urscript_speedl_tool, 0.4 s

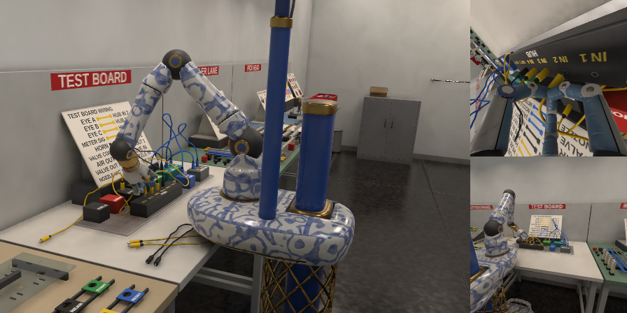R -314 499 1460, 13 70 70, -92 35 -17, 1, tips 0 -8 133, 7 3 129, -4 8 135. Base. Camera 597, 1 25 97, 100 -5 0

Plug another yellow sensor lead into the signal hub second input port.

speedl(in_tool([0.023, -0.007, -0.014, -0.11, 0.22, -0.02]), a=5)
rq_move(255)
set_thumb([0.000, 0.004, -0.003])
set_index([-0.003, -0.002, -0.003])
set_middle([0.004, -0.002, -0.006])
set_base([0.000, 0.000, 0.000])
